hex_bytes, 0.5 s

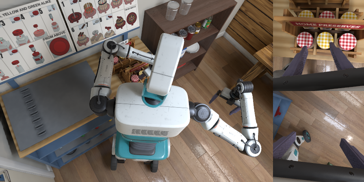R 620 1047 476, 0 100 0, 84 0 -54, 128. L 135 1089 729, -28 92 28, 71 0 70, 63. Base. Camera 2054, 7 88 48, 100 -8 0

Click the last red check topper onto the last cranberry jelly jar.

80080080080080080000089266789798E85D46681E800800800
